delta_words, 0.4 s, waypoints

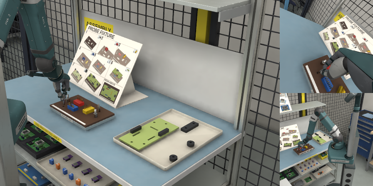R -313 689 1420, 1 100 5, 32 -5 94, 0, tips 15 38 124, 16 57 124, 7 44 63. Base. Camera 1608, 1 42 91, 100 -1 0

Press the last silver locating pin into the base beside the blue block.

R left 2 down 4 tipaway 0t500506498i501494498m500500500 B501500500
